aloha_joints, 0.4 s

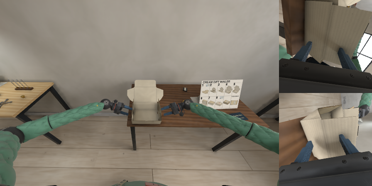R joints 34 60 -59 105 -57 48 10, 649 -214 105, 0 88 -47, 1 47 88, 75. L joints 43 52 -70 108 -65 40 20, 652 93 106, 0 -88 -47, -1 -47 88, 75. Torso joints 811. Base. Head 0 41. Camera 146 -1 778, 75 0 -67, 0 -100 0
[0.759, 0.913, -1.229, 1.877, -1.134, 0.691, 0.354, 0.68, 0.600, 1.043, -1.030, 1.841, -0.995, 0.840, 0.169, 0.68, 0.811, 0.000, 0.000, 0.000, 0.000, 0.721]

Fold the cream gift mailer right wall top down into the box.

[0.852, 0.884, -1.322, 1.903, -1.310, 0.681, 0.555, 0.68, 0.680, 1.028, -1.107, 1.884, -1.162, 0.816, 0.344, 0.68, 0.811, 0.000, 0.000, 0.000, 0.000, 0.721]
